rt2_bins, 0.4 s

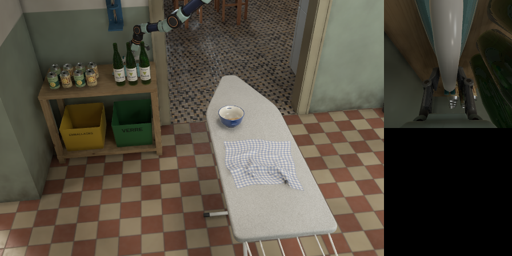R 543 284 742, 21 30 -93, -82 57 0, 39. Base. Camera -1563 1505 1985, 60 -51 -62, -65 -76 -2

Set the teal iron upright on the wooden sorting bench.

0 128 128 128 128 128 128 106 128 128 128
